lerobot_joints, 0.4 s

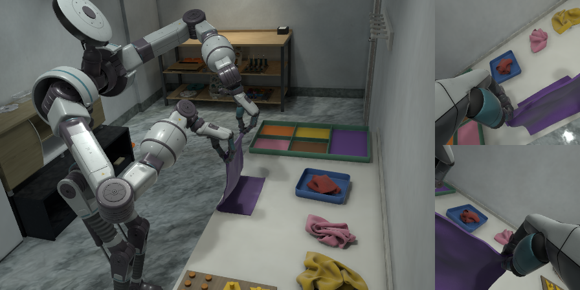R joints 66 42 -60 131 20 -97 71, 624 -96 262, 21 -2 -98, 97 -9 21, 0, tips 20 49 153, 31 64 155, 5 61 154. L joints 129 44 -124 113 77 -58 67, 654 150 271, -25 3 -97, -96 9 25, 0, tips 24 -58 151, 30 -67 153, 6 -61 154. Torso joints 531. Base. Camera 917 -1452 1024, -21 87 -45, 98 20 -7
{"right_j1.pos": 66.4, "right_j2.pos": 41.8, "right_j3.pos": -59.8, "right_j4.pos": 130.5, "right_j5.pos": 20.2, "right_j6.pos": -97.1, "right_j7.pos": 70.9, "right_grip.pos": 0, "right_thumb_x.pos": 20.2, "right_thumb_y.pos": 48.8, "right_thumb_z.pos": 153.4, "right_index_x.pos": 30.8, "right_index_y.pos": 63.7, "right_index_z.pos": 155.1, "right_middle_x.pos": 5.2, "right_middle_y.pos": 60.6, "right_middle_z.pos": 153.9, "left_j1.pos": 129.2, "left_j2.pos": 43.9, "left_j3.pos": -124.3, "left_j4.pos": 113.2, "left_j5.pos": 77.4, "left_j6.pos": -57.8, "left_j7.pos": 67.0, "left_grip.pos": 0, "left_thumb_x.pos": 24.2, "left_thumb_y.pos": -57.7, "left_thumb_z.pos": 151.3, "left_index_x.pos": 29.8, "left_index_y.pos": -67.2, "left_index_z.pos": 152.8, "left_middle_x.pos": 6.4, "left_middle_y.pos": -60.9, "left_middle_z.pos": 153.7, "t1.pos": 531.5, "forward.pos": 0.0, "left.pos": 0.0, "turn_left.pos": 0.0}

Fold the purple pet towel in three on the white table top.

{"right_j1.pos": 66.0, "right_j2.pos": 41.9, "right_j3.pos": -59.9, "right_j4.pos": 129.9, "right_j5.pos": 19.8, "right_j6.pos": -96.1, "right_j7.pos": 70.8, "right_grip.pos": 0, "right_thumb_x.pos": 25.4, "right_thumb_y.pos": 81.4, "right_thumb_z.pos": 138.4, "right_index_x.pos": 28.1, "right_index_y.pos": 42.1, "right_index_z.pos": 145.2, "right_middle_x.pos": 6.6, "right_middle_y.pos": 49.7, "right_middle_z.pos": 148.4, "left_j1.pos": 128.6, "left_j2.pos": 43.7, "left_j3.pos": -124.2, "left_j4.pos": 112.4, "left_j5.pos": 77.5, "left_j6.pos": -57.3, "left_j7.pos": 66.7, "left_grip.pos": 0, "left_thumb_x.pos": 25.2, "left_thumb_y.pos": -81.3, "left_thumb_z.pos": 139.8, "left_index_x.pos": 29.6, "left_index_y.pos": -53.6, "left_index_z.pos": 146.5, "left_middle_x.pos": 6.9, "left_middle_y.pos": -52.8, "left_middle_z.pos": 149.1, "t1.pos": 531.3, "forward.pos": 0.0, "left.pos": 0.0, "turn_left.pos": 0.0}
